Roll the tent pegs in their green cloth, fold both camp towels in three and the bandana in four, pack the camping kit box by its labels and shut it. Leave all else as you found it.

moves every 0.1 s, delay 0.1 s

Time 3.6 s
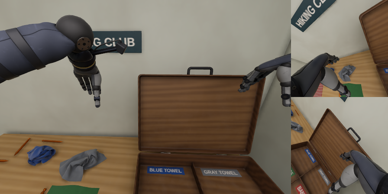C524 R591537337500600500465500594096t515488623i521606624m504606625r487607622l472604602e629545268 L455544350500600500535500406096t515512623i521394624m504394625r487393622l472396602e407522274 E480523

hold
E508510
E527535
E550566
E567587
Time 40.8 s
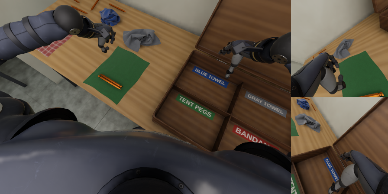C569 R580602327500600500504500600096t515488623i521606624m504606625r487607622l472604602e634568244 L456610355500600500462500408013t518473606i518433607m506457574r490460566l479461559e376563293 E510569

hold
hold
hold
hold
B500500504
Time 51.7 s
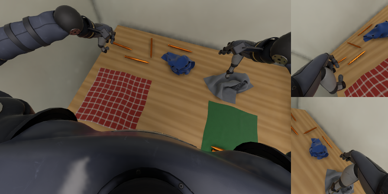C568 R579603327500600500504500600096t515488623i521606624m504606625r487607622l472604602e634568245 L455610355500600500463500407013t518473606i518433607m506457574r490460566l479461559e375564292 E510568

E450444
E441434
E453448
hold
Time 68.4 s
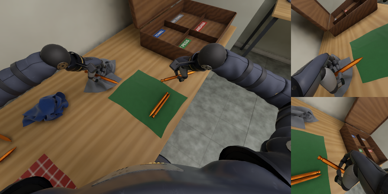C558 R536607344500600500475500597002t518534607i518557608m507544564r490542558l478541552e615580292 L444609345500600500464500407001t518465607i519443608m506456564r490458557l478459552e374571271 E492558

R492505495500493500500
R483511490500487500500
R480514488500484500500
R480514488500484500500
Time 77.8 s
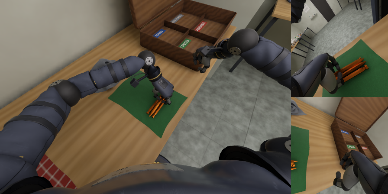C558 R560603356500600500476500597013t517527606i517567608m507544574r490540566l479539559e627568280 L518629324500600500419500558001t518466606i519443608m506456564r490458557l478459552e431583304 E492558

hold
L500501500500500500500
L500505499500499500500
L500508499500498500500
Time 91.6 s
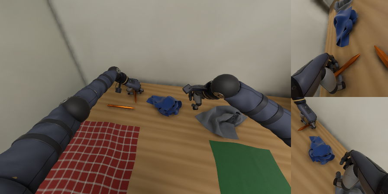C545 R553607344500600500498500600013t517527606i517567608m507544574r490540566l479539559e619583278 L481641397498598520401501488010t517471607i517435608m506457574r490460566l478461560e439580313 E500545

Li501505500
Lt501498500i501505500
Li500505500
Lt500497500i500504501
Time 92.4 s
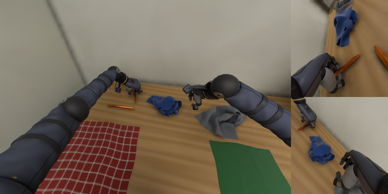C545 R553607344500600500498500600013t517527606i517567608m507544574r490540566l479539559e619583278 L481640397498598520401500488002t517467606i518442607m506457573r490460565l479461559e437580313 E500545

L500490500t500498500i500502500m500500497r500500497
L500490500t500499500m500500497r500500497l500500498
L500493500t500498499i500502499m500500497r500499498l500499498
Li500503499
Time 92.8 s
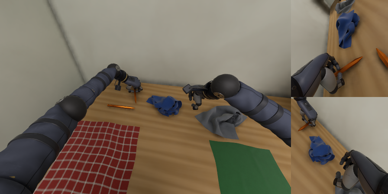C545 R553607344500600500498500600013t517527606i517567608m507544574r490540566l479539559e619583278 L481636397498598520401500488002t518466606i518443608m506457569r490460561l479461556e435579313 E500545

L500499499
hold
hold
R487500500500501501500t500499500i500501500 L492489500500497500500e483495499
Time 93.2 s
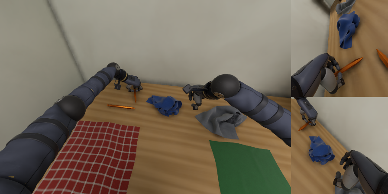C545 R553607344500600500498500600013t517527606i517567608m507544574r490540566l479539559e619583278 L481635397498598520401500488001t518466606i518443608m506457568r490459560l479460555e435579313 E500545

R475501501500502501500 L484478500500494500500
R469501501500502501500 L480474500500493500500
R469501501500502502500 L480475499500493500500
R471501501500502502500 L482474499500493500500
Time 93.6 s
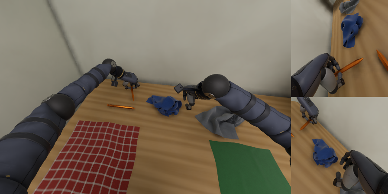C545 R543607345498600500500500600014t517527606i517568608m507544575r490540566l479539559e611587286 L474627397496598520402500479001t518466606i518443608m506457568r490459560l479460555e423576311 E500545

R472501501500502501500 L483473499500492500500
R471501501501502502500 L482474499500492500500
R469502502501502502500 L480476499500493500500
R467505505500502502500 L475479496500492500500
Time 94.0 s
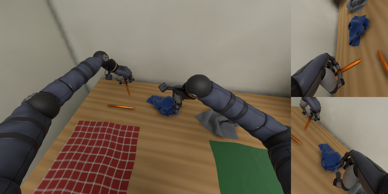C545 R530608345495600500503500600014t517527606i517568608m507544575r490540566l479539559e600591294 L466615396493598520405500468001t518466606i518443608m506457568r490459560l479460555e413572310 E500545

R465509509500502502500 L470482494499491500500
R464511510500502503500e471506514 L467485493499491500500
R464512510501502503500e471505512 L468485492500491500500
R464511510501503503500e469506511 L468485492500491500500
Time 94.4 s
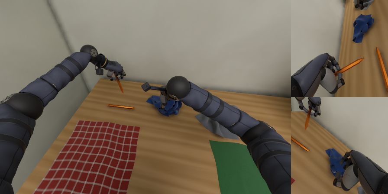C545 R514612349492600500507500600014t517527606i517568608m507544575r490540566l479539559e587594300 L453608394491598519410500455001t518466606i518443608m506457568r490459560l479460555e401570304 E500545

R464511510501503503500 L468485492500491500500
R464511510501502503500 L468485492500490500500e477491486
R464511510500502503500 L468485492500490500500e478489486
R464511510500503503500 L468484492499491500500
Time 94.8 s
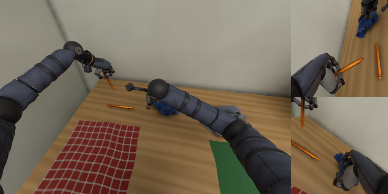C545 R498617354488599501510500599014t517527606i517568608m507544575r490540566l479539559e573596303 L438601390488598517418500443001t518466606i518443608m506457568r490459560l479460555e391566298 E500545

R464511511501503502500 L468484492499491500500
R463511510501502502500 L468485493500491500500
R465511510501502503500 L469485493500491500500
R471512509 L477488494500493500500
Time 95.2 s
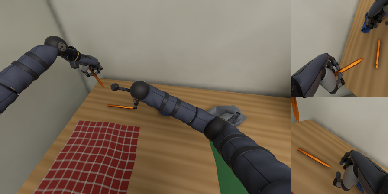C545 R482622358484599502514500599014t517527606i517568608m507544575r490540566l479539559e558597305 L424595387486598515427500432001t518466606i518443608m506457568r490459560l479460555e384563292 E500545

R477514508 L487492495500496500500
R480515508e481498501 L492494496500497500500
R481515508e482497501 L491494496500497500500
R480514508e482494502 L490495496500497500500
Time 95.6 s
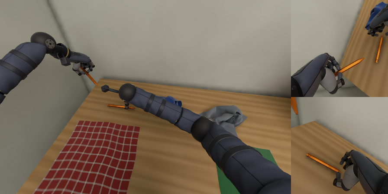C545 R471628362483599502515500599014t517527606i517568608m507544575r490540566l479539559e548597305 L418591384485598514432500427001t518466606i518443608m506457568r490459560l479460555e381562289 E500545

R479514508e482489504 L491495496500497500500
R479514508e482487505 L491494496
R482513508e482488504 L492494496499498500500
R489508505e489492502 L495496497
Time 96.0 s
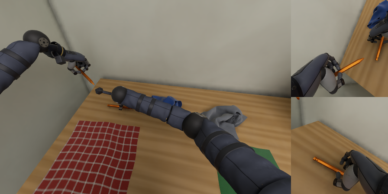C545 R462635366483599502515500599014t517527606i517568608m507544575r490540566l479539559e540592307 L414588383485598514434500425001t518466606i518443608m506457568r490459560l479460555e379561287 E500545

Re497497500 L499498499500499500500
hold
hold
R500506501e500498501
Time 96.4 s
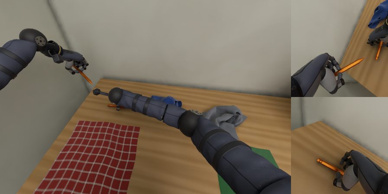C545 R460636367483599503515500599014t517527606i517568608m507544575r490540566l479539559e539591307 L413588382485598513435500424001t518466606i518443608m506457568r490459560l479460555e379561287 E500545

R499512502e500495503
R499510501e500495503
R500506500e500496502 L500500500
R501505500e501496502
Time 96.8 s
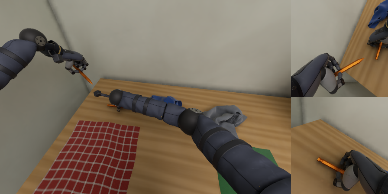C545 R460640367483599503515500599014t517527606i517568608m507544575r490540566l479539559e539589308 L413588382485598513436500424001t518466606i518443608m506457568r490459560l479460555e379561287 E500545

R501504500e501496502
hold
hold
R500501500
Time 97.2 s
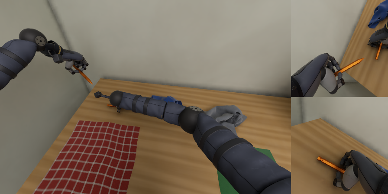C545 R460641367483599503515500599015t517526606i517568608m507544575r490540566l479539559e539588309 L413588382485598513435500424001t518466606i518443608m506457568r490459560l479460555e379561287 E500545

hold
Rt500504500i500496500
Rt500505500i500495500
Ri500495500
Ri501495500
Ri501495500
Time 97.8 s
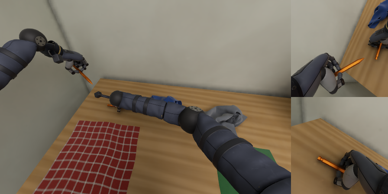C545 R460641367483599503515500599008t518531606i518563608m507544575r490540566l479539559e539588309 L413588382485598513435500424001t518466606i518443608m506457568r490459560l479460555e379561287 E500545

Rt500502500i501495500
Rt500503500i500495500
Rt500501500i500499500
R500497500t500501499i500498499m500500499r500500499l500501499
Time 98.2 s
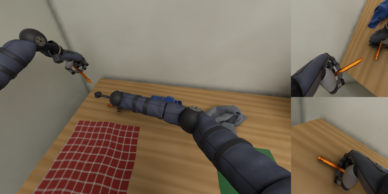C545 R460641367483599503515500599004t518532606i518558608m507544575r490540566l479539559e539588309 L413588382485598513435500424001t518466606i518443608m506457568r490459560l479460555e379561287 E500545

R500493500t501502498i501497498m500500497r500500497l501501498e502491504
R500490500l501501497e502487506
R500490500t500503499i500496498m500500497r500500497e502489505
R501491499m500500497r500500497l500500498
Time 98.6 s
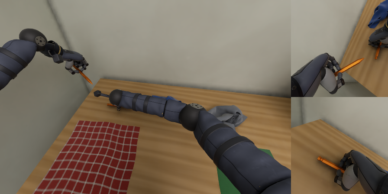C545 R460638367483599503515500599002t518533605i519557607m507544572r490540563l479540557e540584310 L413588382485598513435500424001t518466606i518443608m506457568r490459560l479460555e379561287 E500545

R502490499m500500497r500500497l500500498
R510487495500499500500t500503499i501496499m500500497r500500497l500500498 L503501498500501500500
R519485490500497500500m500500497l500501498 L506503497500502500500
R523484488500496500500 L507504496500502500500
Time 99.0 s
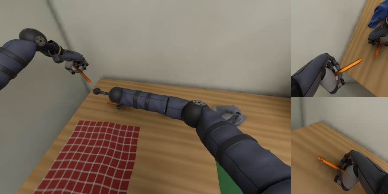C545 R463633365483599503514500599002t518534606i519557608m507544568r490540560l479540554e547582312 L414588382485598513435500424001t518466606i518443608m506457568r490459560l479460555e379561287 E500545

R523484487499496500500m500500497r500501498l500501498 L507504496500502500500
R523484487499496500500e531494502 L506505496500502500500
R523484488500496500500e530491502 L506505496500503500500
R522484488500496500500r499501499 L507504496
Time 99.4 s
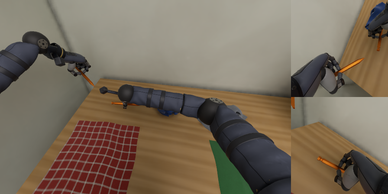C545 R473627360483598502508500600002t518534606i519557608m507544565r490541558l478541552e560580313 L416591380485598514432500426001t518466606i518443608m506457568r490459560l479460555e378562286 E500545

R523484487499496500500 L507504497500502500500
R523484487499496500500e527500496 L506504497500503500500
R524485488500496500500 L508505495500503500500
R530489487500494500500 L514508490500504500500
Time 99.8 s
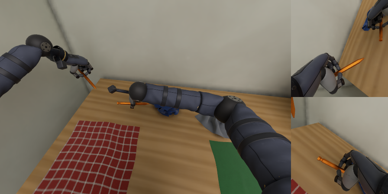C545 R483619354482598500502500600002t518534606i519557608m507544564r490542557l478541552e572579311 L419592379486598515429500429001t518466606i518443608m506457568r490459560l479460555e378563285 E500545

R538492486500493500500 L521512485500506500500
R542494484499493500500 L524512482500508500500
R542494484499492500500 L524512481500508500500e497504495
R541495485499492499500 L524513482500508500500e497503495
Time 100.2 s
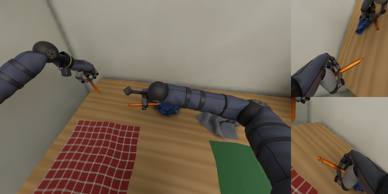C545 R500616348482598499491500600002t518534606i519557608m507544564r490542557l478541552e592578305 L428597372487598516423500436001t518466606i518443608m506457568r490459560l479460555e377566283 E500545

R540495485500492499500 L523514482500507500500e498505496
R541495485500492500500 L523514482500507500500e499506497
R542494485499493500500 L524512482500508500500e500504499
R542494485499493500500 L525513482499508499500
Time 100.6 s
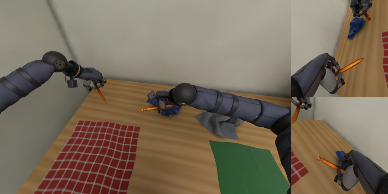C545 R518614341483599497480500598002t518534606i519557608m507544564r490542557l478541552e611574292 L439604365488598518416500445001t518466606i518443608m506457568r490459560l479460555e376568282 E500545

R541494485500492500500 L524513483500508499500
R540494485500492500500e535482460 L524513482500508500500
R538494486500493500500t500504498i501495497 L522512483500507500500
R524496492499496500500t500503499i500496498m500500501r500500501l500500501 L513507490500504500500
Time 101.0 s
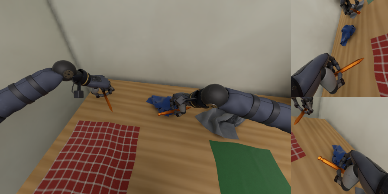C545 R536611335484599495469499595002t518534606i519556608m507544564r490542557l478541552e626567275 L449609357491598519410500456001t518466606i518443608m506457568r490459560l479460555e377571282 E500545

Rt500502499i500497499m500500502r500500502 L504502497
Rl501499502
R499501500500500500500m500500502r500500502
R500500499
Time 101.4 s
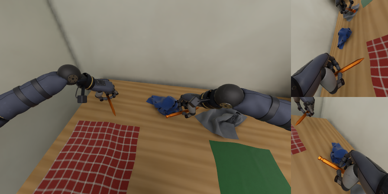C545 R540611333484599494466500594002t518534606i518556608m507544566r490542559l479540554e627566273 L452610355491598519409500458001t518466606i518443608m506457568r490459560l479460555e378571282 E500545

hold
hold
B500500498
B500500492
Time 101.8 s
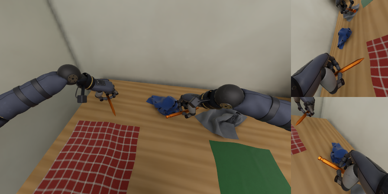C545 R540611333484598494466500594002t518534606i519556608m507544567r490542560l479540554e627566273 L452610355491598519409500458001t518466606i518443608m506457568r490459560l479460555e377571283 E500545

B500500481
L501500499 B500500470
R502500500 L502500500 B500500461
R502500500 B500500453
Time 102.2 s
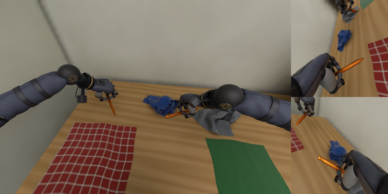C545 R540611333484599494466500594002t518534606i519556608m507544567r490542560l479540554e628566271 L452610355491598519409500458001t518466606i518443608m506457568r490459560l479460555e379571285 E500545

L501500500 B500500446
B500500439
B500500433
R501500499 L501499500 B500500427
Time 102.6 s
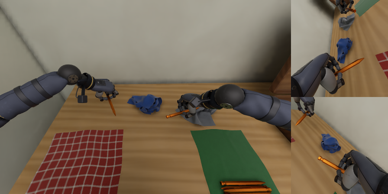C545 R540611333484599494466500594002t518534606i519556608m507544567r490542560l479540554e629566269 L452611355491598519409500458001t518466606i518443608m506457568r490459560l479460555e380571286 E500545

L501499500500501500500 B500500424
B500500422
B500500420
B500500420
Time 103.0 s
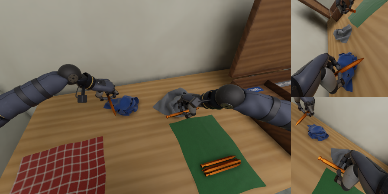C545 R540611333484598494466500594001t518534606i519556608m507544567r490542560l479540554e629566269 L452610355492598519409500459001t518466606i518443608m506457568r490459560l479460555e380571287 E500545

B500500421
B500500424
B500500428
B500500433
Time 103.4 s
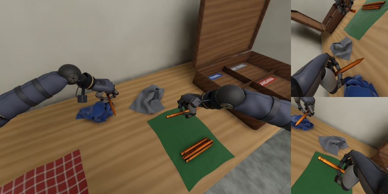C545 R540611333484598494466500594001t518534606i519556608m507544567r490542560l479540554e629566269 L452610356492598519409500459001t518466606i518443608m506457568r490459560l479460555e379571286 E500545

B500500439
B500500446
B500500454
R499500500 L499500499 B500500462
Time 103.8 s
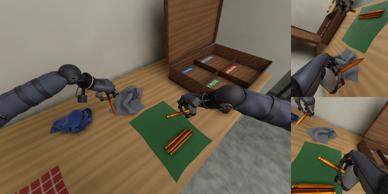C545 R540611333484598494466500594001t518534606i519556608m507544567r490542560l479540554e628566271 L452610356491598519409500459001t518466606i518443608m506457568r490459560l479460555e379571285 E500545

B500500471
B500500481
R499499500 L499500500500499500500 B500500491
R498499500 L498500500
